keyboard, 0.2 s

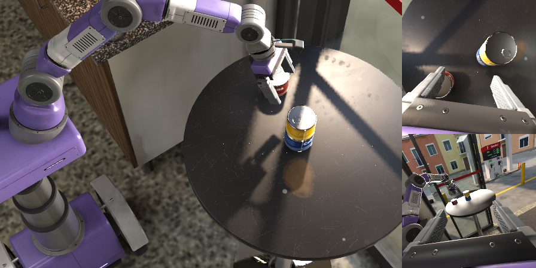R -536 1260 596, 96 7 26, 25 10 -96, 94. L 134 1446 966, 36 92 -16, -40 0 -92, 94. Camera 1585, -4 87 49, 100 5 0

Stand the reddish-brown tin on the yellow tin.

L> a13 f15 w41 q2 l1
